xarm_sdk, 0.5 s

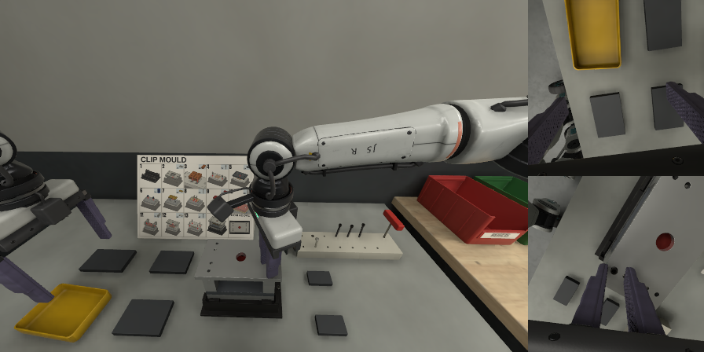R 386 -14 169, 0 0 -100, 93 36 0, 22. L 393 394 179, 0 0 -100, 100 -4 0, 128. Base. Camera 160 -1 526, 86 -1 -51, -1 -100 0
right.set_servo_cartesian([386.3, -14.1, 168.6, -179.9, -0.1, 111.3])
right.set_gripper_position(146)
left.set_servo_cartesian([393.3, 393.7, 178.9, 179.8, 0.2, 87.9])
left.set_gripper_position(850)
base.move(0.0, 0.0, 0.0)

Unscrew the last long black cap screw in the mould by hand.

right.set_servo_cartesian([383.2, -14.0, 158.1, -179.9, -0.1, 107.8])
right.set_gripper_position(0)
left.set_servo_cartesian([393.1, 393.7, 178.5, 179.8, 0.2, 87.9])
